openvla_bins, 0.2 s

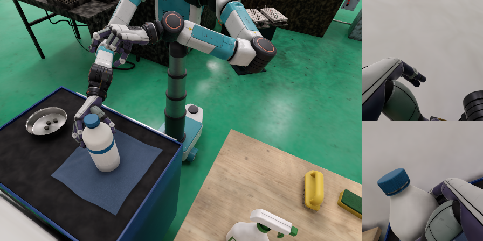R -263 51 680, 49 87 -7, -80 42 -43, 80, tips 16 0 123, 21 98 121, 4 93 123, -13 91 120, -28 92 103. L -228 -197 651, -66 72 22, 60 33 73, 69, tips 15 -5 122, 24 -89 123, 6 -90 123, -8 -31 78, -18 -32 70. Camera 779, 5 -66 -75

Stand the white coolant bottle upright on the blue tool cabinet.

128 126 125 128 128 128 178 127 128 128 128 128 128 128 128 128 128 127 128 128 128 128 128 128 128 128 128 128 191 128 128 128 128 128 128 128 128 128 128 128 128 128 128 128
